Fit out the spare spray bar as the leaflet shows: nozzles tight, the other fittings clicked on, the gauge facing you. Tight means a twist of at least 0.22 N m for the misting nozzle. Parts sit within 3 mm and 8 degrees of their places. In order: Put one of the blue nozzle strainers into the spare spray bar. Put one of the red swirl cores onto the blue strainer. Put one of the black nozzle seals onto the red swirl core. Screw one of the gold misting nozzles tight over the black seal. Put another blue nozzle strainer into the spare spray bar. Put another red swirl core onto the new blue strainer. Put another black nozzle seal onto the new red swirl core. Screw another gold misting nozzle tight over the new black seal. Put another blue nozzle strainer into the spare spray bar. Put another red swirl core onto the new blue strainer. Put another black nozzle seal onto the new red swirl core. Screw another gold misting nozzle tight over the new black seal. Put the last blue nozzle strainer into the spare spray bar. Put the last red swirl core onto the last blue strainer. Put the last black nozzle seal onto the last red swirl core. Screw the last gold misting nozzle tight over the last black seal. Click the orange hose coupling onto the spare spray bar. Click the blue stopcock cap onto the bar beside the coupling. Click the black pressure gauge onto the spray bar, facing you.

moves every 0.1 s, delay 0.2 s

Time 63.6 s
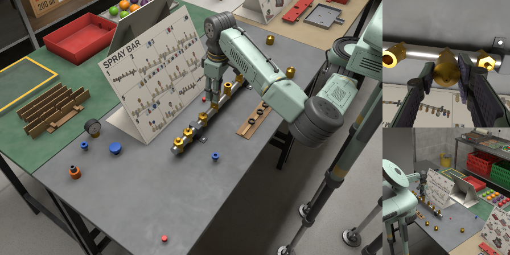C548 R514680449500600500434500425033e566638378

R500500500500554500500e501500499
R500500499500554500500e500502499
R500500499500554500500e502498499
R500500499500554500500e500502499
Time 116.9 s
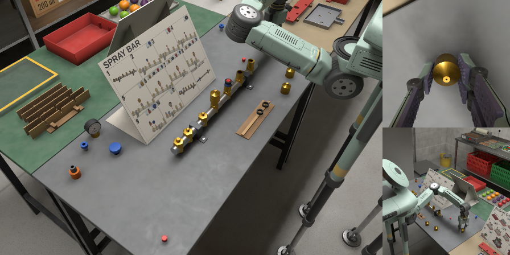C548 R582701562500600500552500415033e535638485

hold
R500500500500500500490
hold
hold
hold
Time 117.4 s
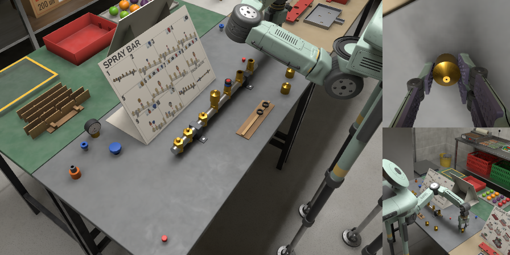C548 R582701562500600500552500415033e535638485

hold
R499490499e501492497
R495480496500499500500
R488475484500495500500
R480476471500492500500
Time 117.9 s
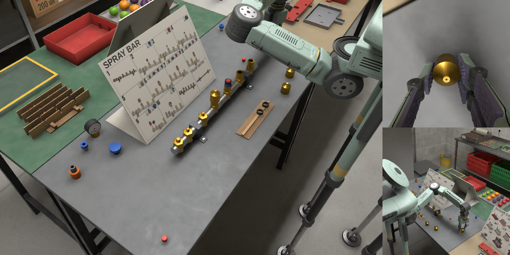C548 R582698562500600500552500415032e535635484

R476478463500490500500e491488455
R474479459500488500500e493487450
R474481456499486499500e496489448
R474481454499485499500
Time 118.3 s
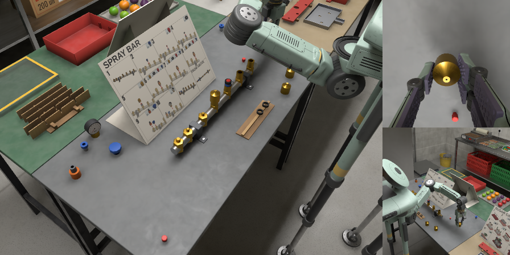C548 R573689550500600501562501422032e532630466

R472482454499484500500
R470483455499484500500
R470481455499483500500
R472479455499483500500e512494448
